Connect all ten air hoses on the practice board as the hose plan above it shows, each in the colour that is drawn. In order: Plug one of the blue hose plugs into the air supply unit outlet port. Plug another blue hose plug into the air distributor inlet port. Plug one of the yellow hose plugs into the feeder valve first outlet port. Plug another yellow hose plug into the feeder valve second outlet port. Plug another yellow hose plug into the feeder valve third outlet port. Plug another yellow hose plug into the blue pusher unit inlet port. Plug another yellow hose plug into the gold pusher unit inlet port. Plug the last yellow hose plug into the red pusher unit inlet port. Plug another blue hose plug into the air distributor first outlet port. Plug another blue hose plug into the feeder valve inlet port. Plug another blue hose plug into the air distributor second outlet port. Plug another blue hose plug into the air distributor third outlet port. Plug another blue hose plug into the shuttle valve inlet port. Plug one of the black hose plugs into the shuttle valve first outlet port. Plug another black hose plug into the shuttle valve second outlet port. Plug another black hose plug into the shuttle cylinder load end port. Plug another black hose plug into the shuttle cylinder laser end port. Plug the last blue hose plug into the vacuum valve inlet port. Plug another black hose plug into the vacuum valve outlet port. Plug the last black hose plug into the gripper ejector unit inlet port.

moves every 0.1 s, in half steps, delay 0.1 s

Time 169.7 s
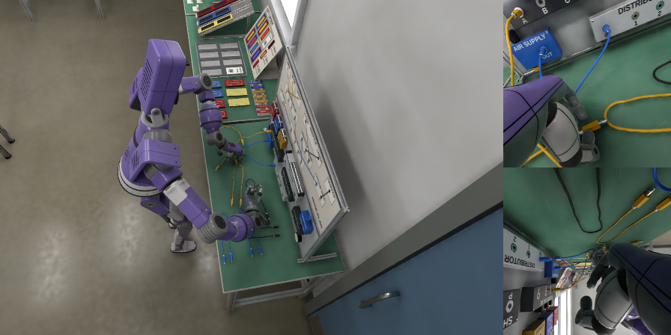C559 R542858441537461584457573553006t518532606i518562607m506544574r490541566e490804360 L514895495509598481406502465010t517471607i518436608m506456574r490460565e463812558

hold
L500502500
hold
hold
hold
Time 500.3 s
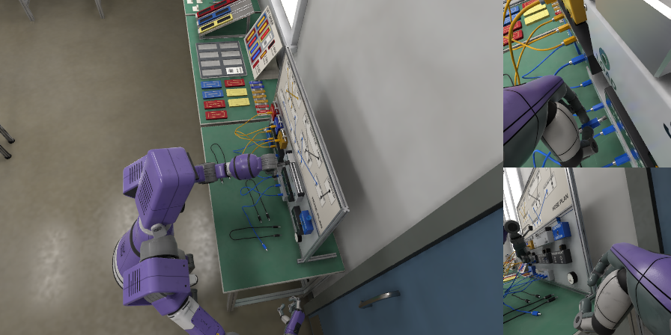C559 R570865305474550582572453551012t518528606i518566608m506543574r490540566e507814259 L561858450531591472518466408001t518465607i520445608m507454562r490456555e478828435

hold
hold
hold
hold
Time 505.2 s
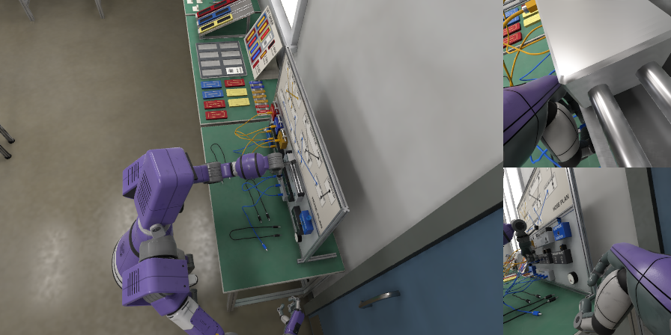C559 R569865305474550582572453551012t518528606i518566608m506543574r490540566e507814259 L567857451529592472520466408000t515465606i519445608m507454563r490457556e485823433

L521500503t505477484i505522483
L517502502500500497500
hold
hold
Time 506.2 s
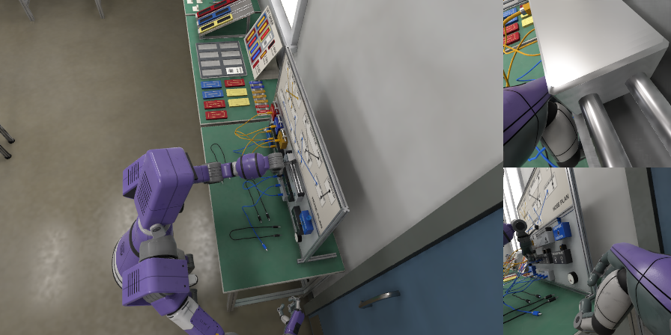C559 R569865305474550582572453551012t518528606i518566608m506543574r490540566e507814259 L568857452531591473519466408000t514464606i519445608m507454563r490457556e485823432

L500502497
L496502496
L493502496
hold
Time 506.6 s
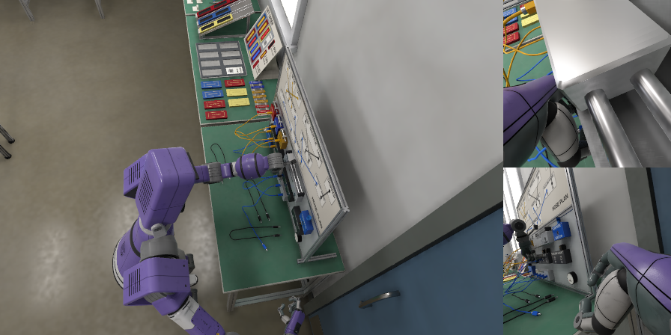C559 R570865305474550582572453551012t518528606i518566608m506543574r490540566e507814259 L568857451531591473519466408000t516465606i519445608m507454563r490457556e484824433

hold
hold
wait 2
L496502499
L499502499t503482489i503517488
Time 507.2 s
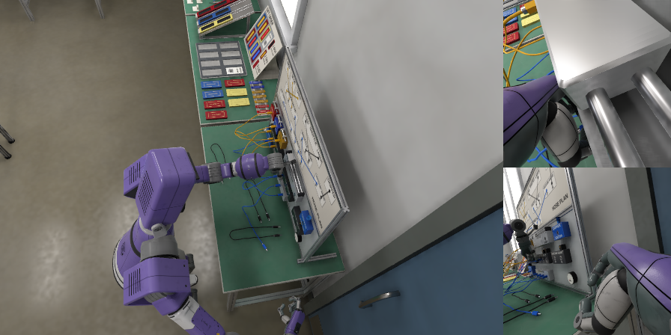C559 R570865305474550582572453551012t518528606i518566608m506543574r490540566e507814259 L568857451531591473519466408000t516465607i519445608m507454563r490457556e485824433

Lt501493497i501507497
Lt500501500i500499500
Lt500501500
Lt500502500i500498500
Lt500503500i500498500
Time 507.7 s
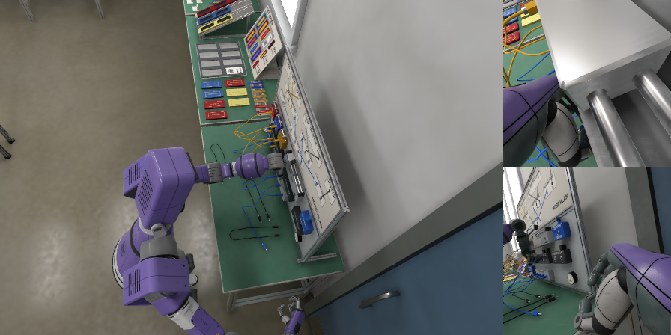C559 R570865305474550582572453551012t518528606i518566608m506543574r490540566e507814259 L568857451531591472519466408002t516466607i519443608m507454563r490457556e485824433

Lt500506501i499493500m500501502r500501502
Lt501507500i498491499m500501505r500501505
Lt502503499i499495499m500500506r500503506
Lt501499500m500500506r500502506
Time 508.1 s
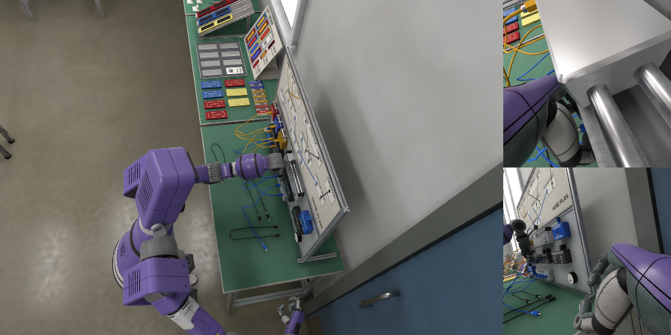C559 R570865305474550582572453551012t518528606i518566608m506543574r490540566e507814259 L568858451531591472519466408013t517473606i518435608m507455567r490459560e485824433

Lt501497500i500501500m500500505r500501505
Lm500501504
Lm500501503r500500502
hold
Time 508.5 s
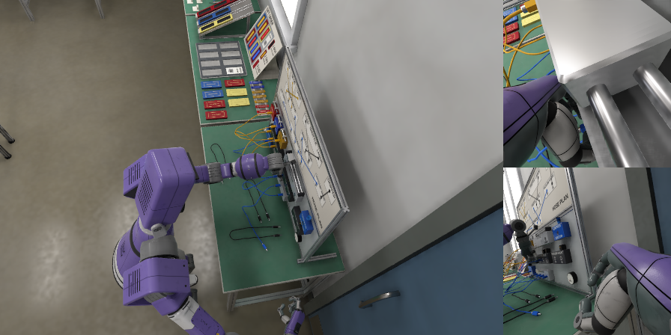C559 R570865305474550582572453551012t518528606i518566608m506543574r490540566e507814259 L568858451531591472519466408009t518470606i518436608m507456573r490460566e485824433

hold
L484496496
L467490494500504500500
L454476488500512500500e461516524
L448462480500520500500
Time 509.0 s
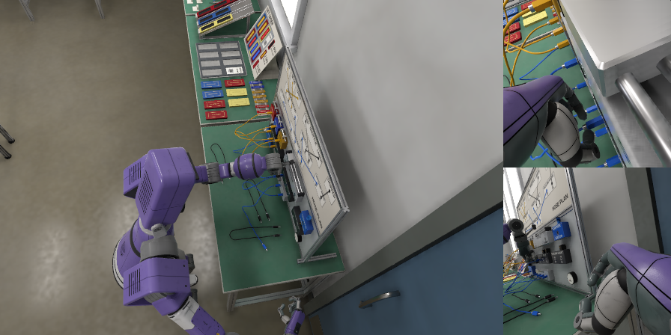C559 R570865305474550582572453551012t518528606i518566608m506543574r490540566e507814259 L564857450531591472518466408009t518470606i518436608m507457574r490460566e482826434

L453464468503524500500
L461476459506528500500
L471492455508530500500
L475504450510530498500
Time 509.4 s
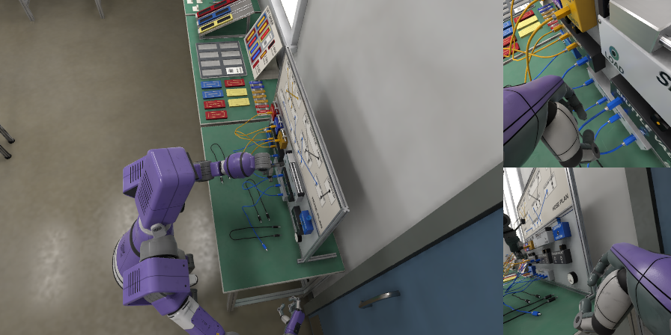C559 R570865305474550582572453551012t518528606i518566608m506543574r490540566e507814259 L554849444527592470501469405009t518470606i518436608m507457574r490460566e473829438

L478512447511530497500
L478514442513530495500
L478514442513530495500
L479514443511530497500
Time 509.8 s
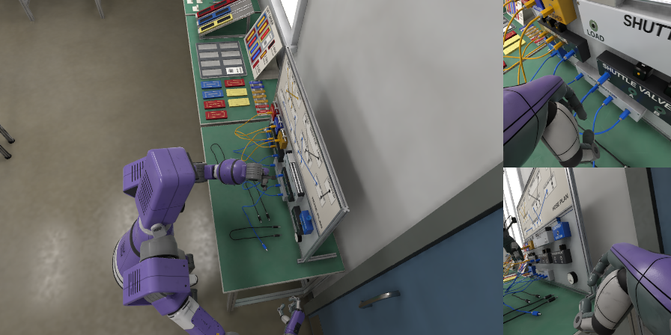C559 R570865305474550582572453551012t518528606i518566608m506543574r490540566e507814259 L548852430522594474476479405009t518470606i518436608m507457574r490460566e465834438

L484518450510530498500e476506505
L485522454510530495500
L491524465510530495500
L497530470508530497500
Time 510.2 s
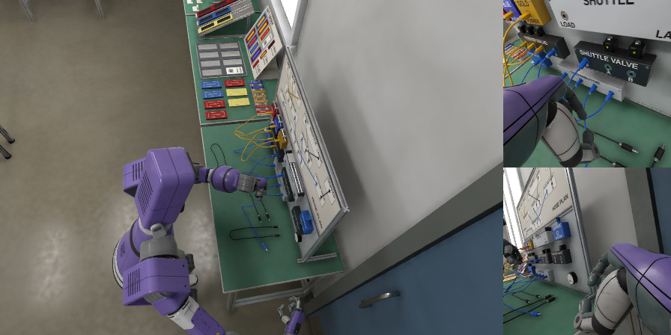C559 R570865305474550582572453551012t518528606i518566608m506543574r490540566e508814260 L545856420519595477455488412009t518470606i518436608m507457574r490460566e460836439

L500532473506530497500
L500532476506532497500
L501530479507532495500
L499530477507530495500
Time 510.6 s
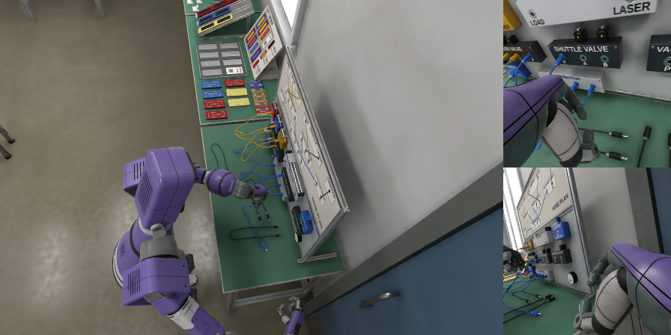C559 R570865305474550582572453551012t518528606i518566608m506543574r490540566e508814259 L545862415516596478437493423009t518470606i518436608m507457574r490460566e456836440

L499528477507530495500
L501528479507530495500
L501530479507532495500
L501530482506530497500e491492516
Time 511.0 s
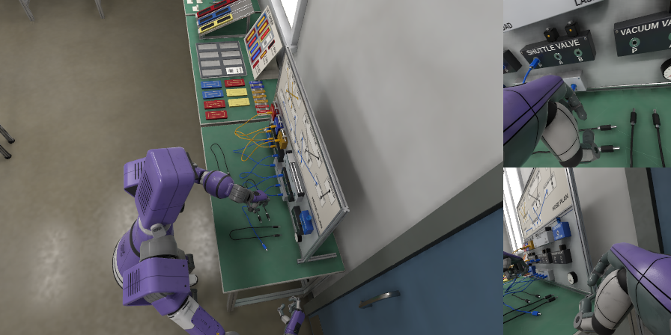C559 R570865305474550582572453551012t518528606i518566608m506543574r490540566e508814259 L545868410514597480421499439009t518470606i518436608m507457574r490460566e453836442

L501540490506528497500
L503552497504526496500
L503566508503522497500
L504572517504518498500
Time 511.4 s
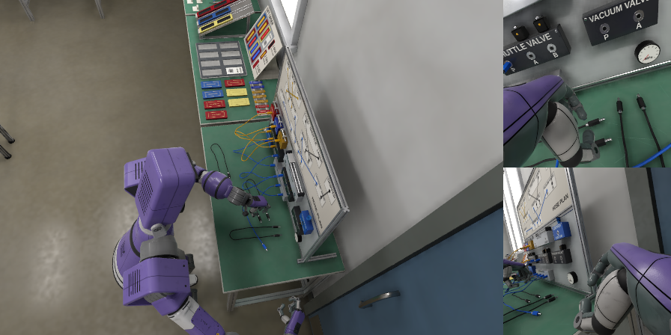C559 R570865305474550582572453552012t518528606i518566608m506543574r490540566e507814259 L545877407513597481409504458009t518470606i518436608m507457574r490460566e451835444

L501560517501514499500
L500538511501508499500
L500518506
hold
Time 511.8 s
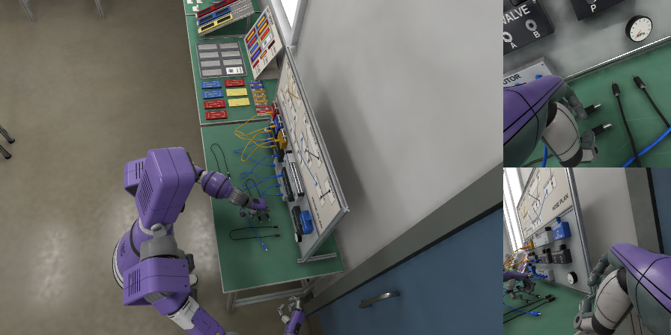C559 R570865305474550582572453551012t518528606i518566608m506543574r490540566e507814259 L545890411511598482405505468009t518470606i518436608m507457574r490460566e449835444

hold
L501504499
L501512496
L501518496499498501500
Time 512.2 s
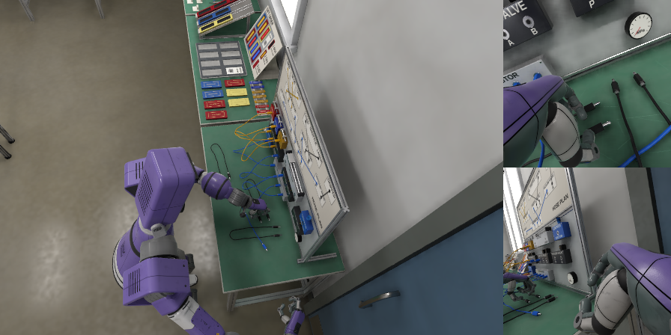C559 R570865305474550582572453551012t518528606i518566608m506543574r490540566e507814259 L545891410512598482405505468009t518470606i518436608m507457574r490460566e449835444

L501522499
L500518500
L500512500
L500506500
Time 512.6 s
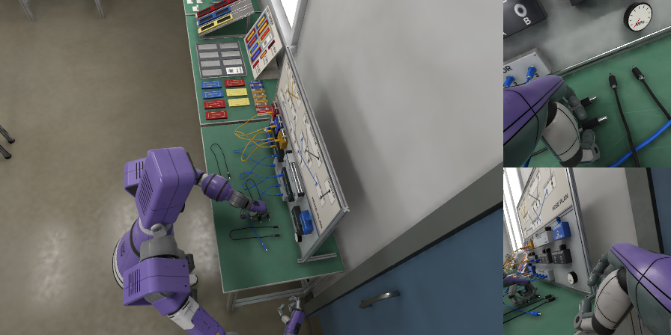C559 R570865305474550582572453551012t518528606i518566608m506543574r490540566e507814259 L546895410511598482406505467009t518470606i518436608m507457574r490460566e449837442

hold
hold
hold
hold
L500502500
hold
L500504500t500501500
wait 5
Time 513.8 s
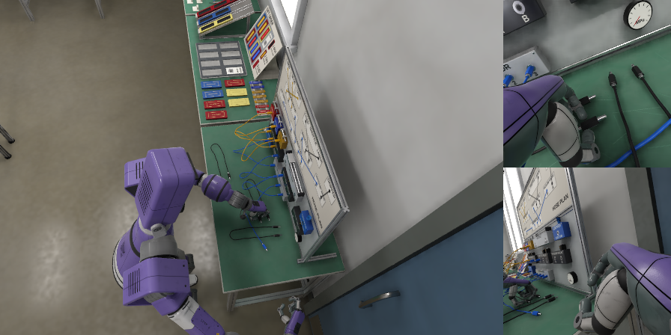C559 R570865305474550582572453551012t518528606i518566608m506543574r490540566e507814259 L546896410511598482406505467009t517470606i518436608m507457574r490460566e449837442

Lt499501501
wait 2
Lt500496501i501505500
L500502500
Li500505500
Lt500497500i500505500
Lt500497500i500505500
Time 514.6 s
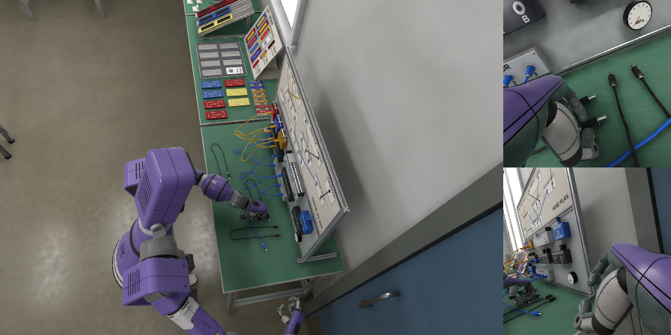C559 R569865305474550582572453551012t518528606i518566608m506543574r490540566e507814259 L546896410511598482406504467004t518467607i518441608m507457574r490460566e449837442

L500502500t500501500i500501500
Lt500499498i500502498m500500499r500500499
Lt500498498i501503498m500500497r500500497
hold
Lt500497499i500504499m500500497r500500497
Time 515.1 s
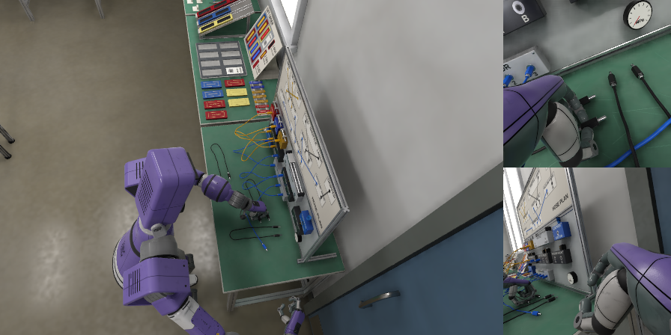C559 R570865305474550582572453551012t518528606i518566608m506543574r490540566e507814259 L546896410511598482406505467002t518466606i519443607m507456572r490460564e449837442

L500502500m500500497r500500497
Li501504498m500500497
Lm500500497r500500497
hold
Lm500500497r500499498
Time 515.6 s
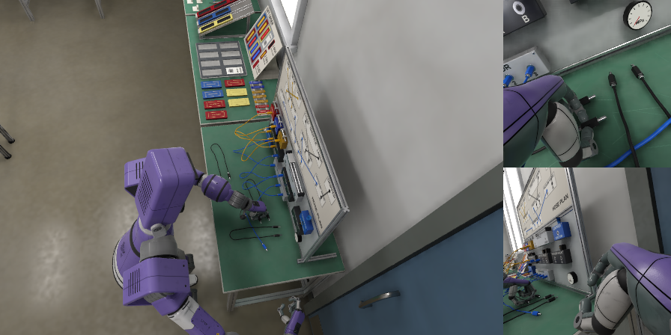C559 R570865305474550582572453551012t518528606i518566608m506543574r490540566e507814259 L546896410511598482406505467001t518466606i519443608m507456567r490460559e449837442

L500496500m500499500r500498500
L500490500m500500502r500499502
L501486501t500497499i500504498m500500503r500500503
L501482501i500505498m500500503
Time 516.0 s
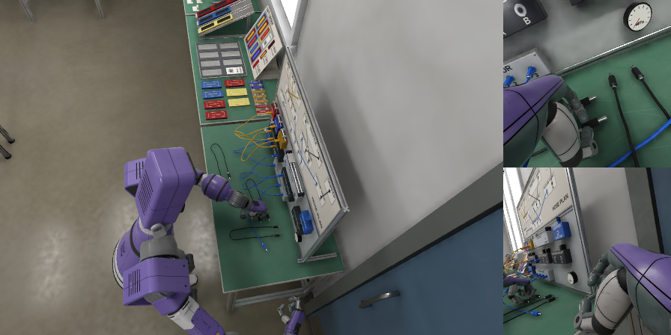C559 R570865305474550582572453551012t518528606i518566608m506543574r490540566e507814259 L545895410511598482406505467001t518466606i519443607m507456567r490458560e449837442

L499482501t501496499i501506498m500500501
L500482500t500495498i501506497m500500499r500500499
L501488499t500493497i501507496
L500494500i501508496m500500498r500499498
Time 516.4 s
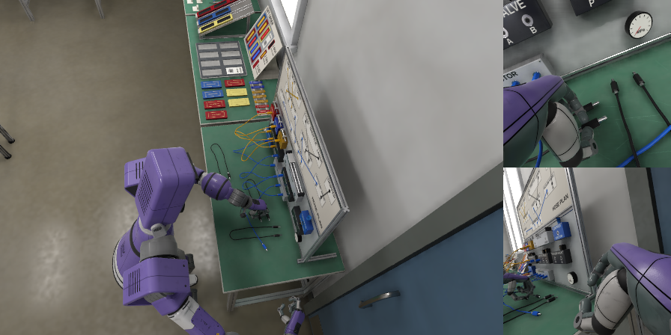C559 R570865305474550582572453551012t518528606i518566608m506543574r490540566e507814259 L546891410511598482406505467001t518466606i519444608m507456568r490459560e449836443

L500498500t501492497i502508496m500500498r500499498
Lt501491496i502509495m500499498
hold
Lt501490495i502510494m500499498r500500498
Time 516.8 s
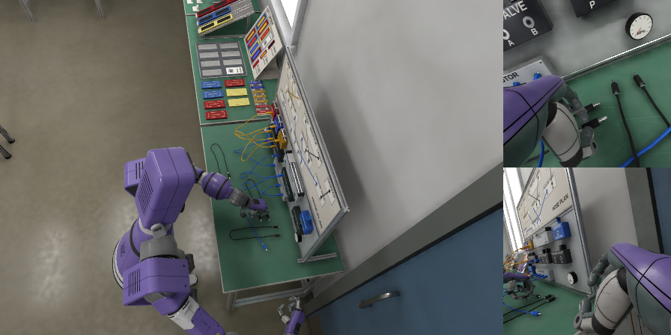C559 R570865305474550582572453551012t518528606i518566608m506543574r490540566e507814259 L546890410511598482406505467001t518466606i519444608m507455566r490458558e449836443

L498490490499496499500
L495478479499494499500
L490466466500492500500
L488454457501488499500t502489494i496510493m500500499r499499499
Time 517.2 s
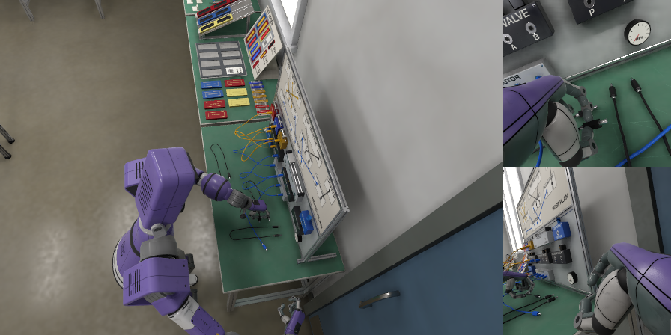C559 R570865305474550582572453551012t518528606i518566608m506543574r490540566e507814259 L544886406512598482407505464000t517466607i525445608m507455564r490458557e449837442

L490450461501482499500
L492454476501478499500t503487493i497512492
L494456495503474497500t503486492i500514491
L496456507503470497500t503485491i501514490e511508483
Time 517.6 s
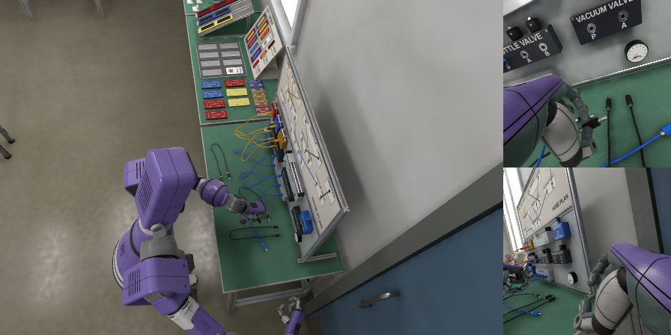C559 R570865305474550582572453551012t518528606i518566608m506543574r490540566e507814259 L543876401517597485414507449001t518465607i520445608m507455563r489457556e450841436

L499456516501468496500t503484491i502515490
L501456517503468494500r500500501
L502460515504468496500t503483490m500500501
L503462514504468496500i504516489
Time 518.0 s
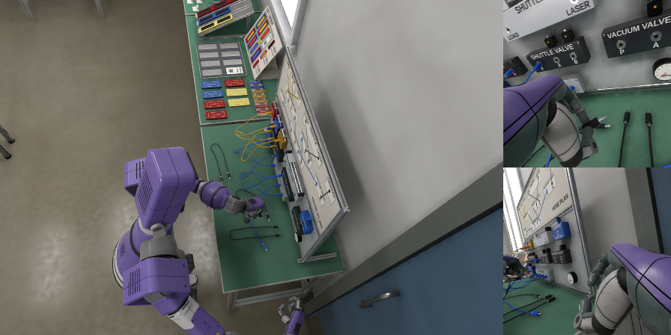C559 R570865305474550582572453551012t518528606i518566608m506543574r490540566e508814259 L543866404524597492430511430001t518465607i519445608m507455563r489457557e453843432

L504468517506470497500t503482489
L505474524507470495500i504517488
L507480531508470494500
L507486536510468495500m500500499e524498489
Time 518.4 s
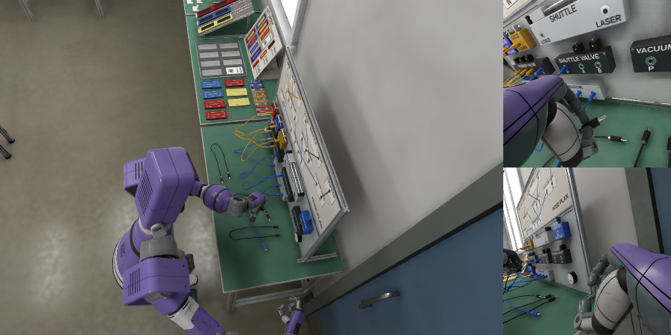C559 R570865305474550582572453551012t518528606i518566608m506543574r490540566e508814259 L544860409528596500446516418001t518465607i519445608m507455564r489457557e456844428

L509492538511468497500t502486493i503512492m500500498r500500499
L510494539513468495500t502490494i502509494
L511492535513470495500i502510494
L514492535513470495500
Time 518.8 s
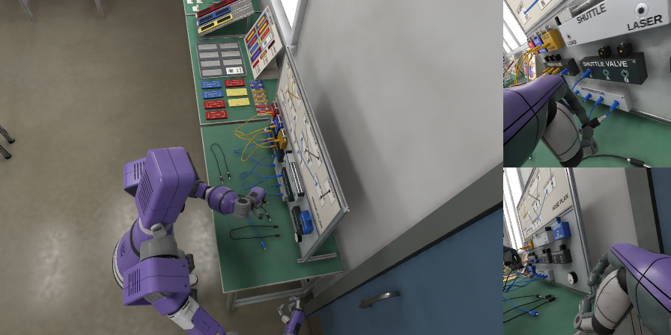C559 R570865305474550582572453551012t518528606i518566608m506543574r490540566e507814259 L546858419529594517470526408001t519466607i519445608m507455562r489457556e463843424

L516492536511470494500e523504466
L516492536510470495500i502509494e521506457
L518498533513470498500t501487493i502511493e528502455
L524500530515472498500t502485492i503513491
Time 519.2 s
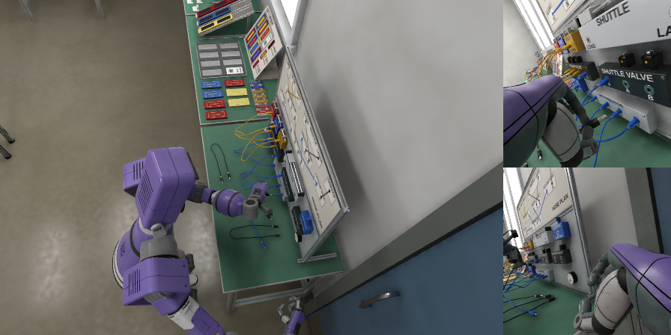C559 R570865305474550582572453551012t518528606i518566608m506543574r490540566e507814259 L550857427526591531492534406001t519466607i520445608m507455562r489457556e468843416

L528504529517472499500t501487493i501512492
L531504528516472501500t501490495i500510494
L538504527513478501500t502487494i502511493
L545502525510484501500t502485492i501514491
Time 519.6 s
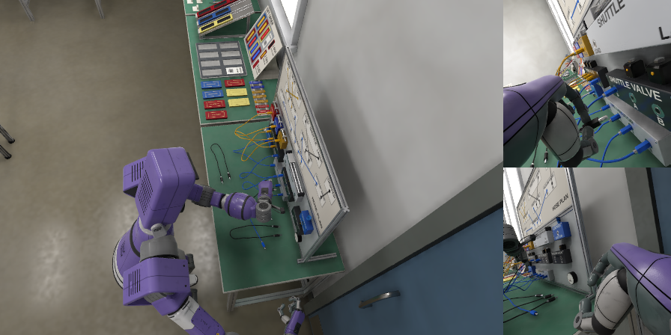C559 R570865305474550582572453552012t518528606i518566608m506543574r490540566e507814259 L556857434518587546511544411001t518466607i520445608m507455562r489457556e479839411

L542502519506490503500t502483490i502515489
L530500511t503481488i504516488
L519500506500500500500t503479487i504518487
Lt503479486
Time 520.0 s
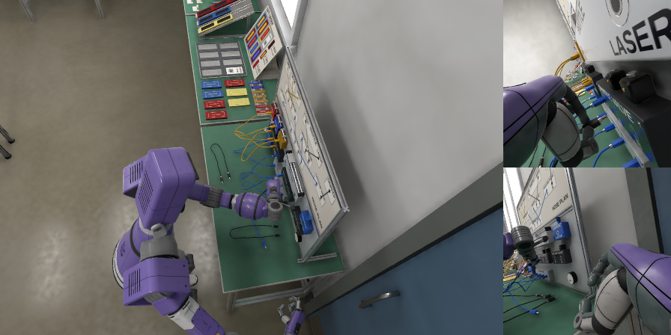C559 R570865305474550582572453551012t518528606i518566608m506543574r490540566e507814259 L563858437515586549514547413001t519466607i519445608m507455562r489457556e486834408

Lt502483490i503514490r500500499
Lt501488493i502511493m500499499r500499499
Lt501489494i502509495
Li501509494
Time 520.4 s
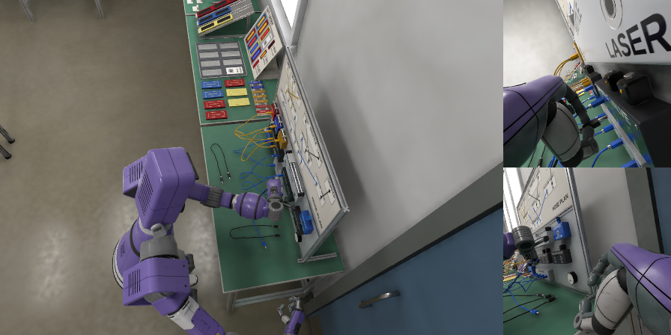C559 R570865305474550582572453551012t518528606i518566608m506543574r490540566e507814259 L563858437515586549514547413001t519466607i520445608m507454562r489456555e486834408

Li500510494m500501501r500501500
hold
hold
hold
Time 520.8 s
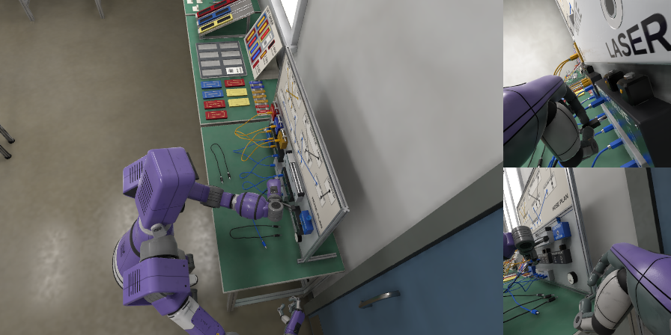C559 R570865305474550582572453551012t518528606i518566608m506543574r490540566e507814259 L563858437515586549514547413001t519466607i519445608m507455562r489457555e486834408

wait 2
L503500500r500500501
L507500501500500503500t501488493
L508498500
L508496500
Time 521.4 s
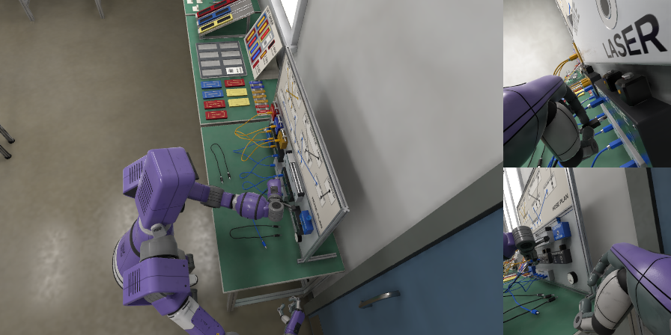C559 R570865305474550582572453551012t518528606i518566608m506543574r490540566e507814259 L564858438515586549514547413001t519466607i519445608m507455562r489457556e487833408

L507498498500500503500
L506500500
hold
hold
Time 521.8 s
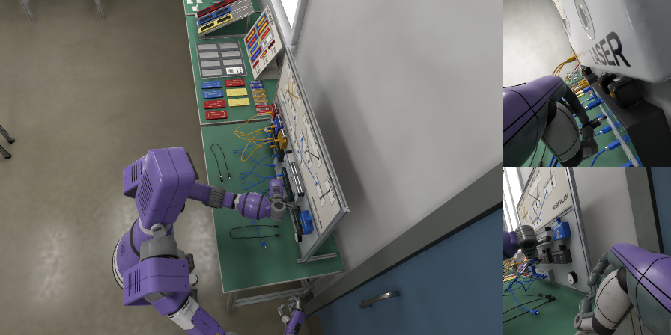C559 R570865305474550582572453551012t518528606i518566608m506543574r490540566e507814259 L566857437513586549513547413001t519466607i519445608m507455562r489457556e489832407

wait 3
L501498499
L503498497
L503498497
L503498500
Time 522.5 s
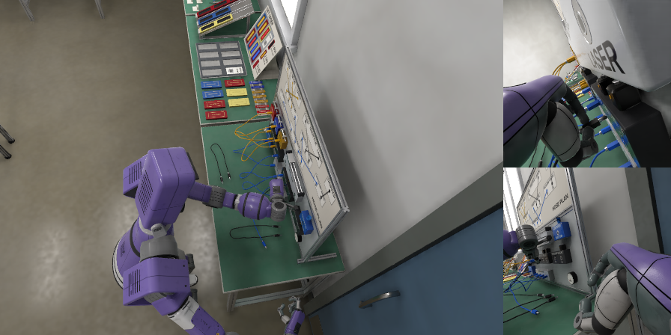C559 R570865305474550582572453551012t518528606i518566608m506543574r490540566e507814259 L566857437513586549513547413001t519466607i519445608m507455562r489457556e489831407

L504500501
L506500503
L507500501
L506500500
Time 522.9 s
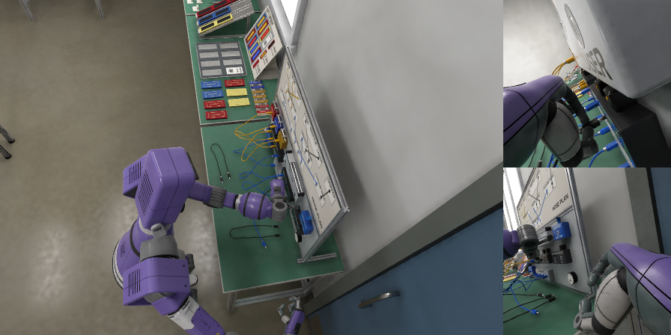C559 R570865305474550582572453551012t518528606i518566608m506543574r490540566e507814259 L567857437513586549513547413001t519466607i519445608m507455562r489457556e490831407

L506500500t501486492i502511493
Lt502484491i503514491
Lt502482489i503516488
Lt502481487i502519485
